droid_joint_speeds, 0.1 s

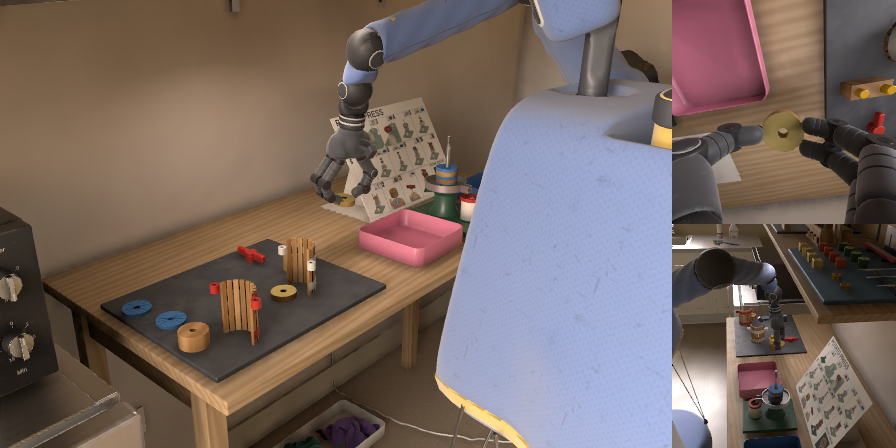R joints 127 31 -121 118 -65 16 90, 696 -123 133, 12 2 -99, 10 99 3, 43, tips 0 -35 159, 15 30 160, -15 30 160. Torso joints 560. Base. Camera -376 844 645, 70 -61 -37, -66 -75 0

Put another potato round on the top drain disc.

[0.22, 0.34, -0.08, 0.23, -0.09, 0.12, -0.30, 0.82, 0.000, 0.000, 0.000, 0.000, 0.000, 0.000, 0.000, 0.000, 0.000, 0.000, 0.000, 0.000, 0.00]
